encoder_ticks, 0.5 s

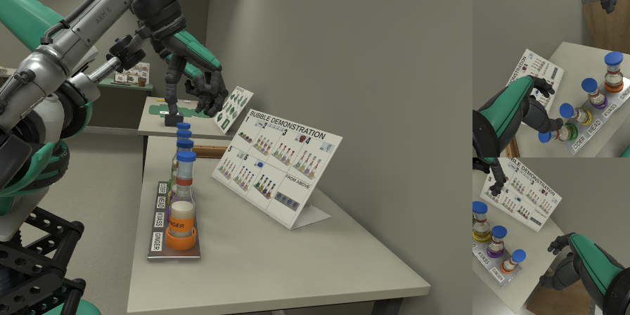R joints 136 70 -68 109 101 -100 27, 451 -267 1138, 0 0 -100, 96 29 0, 56, tips 15 11 124, 24 82 125, 7 83 125, -10 40 66, -22 39 60. L joints 150 31 -90 105 101 -81 57, 463 -8 1101, 0 0 -100, -94 34 0, 56, tips 15 -11 124, 24 -82 125, 6 -82 125, -10 -40 65, -22 -40 58. Torso joints 130. Base. Camera 385 -835 1231, 26 92 -30, 96 -24 12
3597,2842,1273,3285,3198,915,2356,56,15,11,124,24,82,125,7,83,125,-10,40,66,-22,39,60,3755,2406,1022,3244,3202,1128,2698,56,15,-11,124,24,-82,125,6,-82,125,-10,-40,65,-22,-40,58,130,0,0,2048

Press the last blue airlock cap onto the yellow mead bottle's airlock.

3597,2843,1273,3285,3198,915,2356,56,15,11,124,24,82,125,7,83,125,-10,40,65,-22,39,60,3759,2403,1026,3234,3207,1122,2692,57,15,-11,124,24,-82,125,6,-83,125,-10,-40,66,-21,-39,60,130,0,0,2048
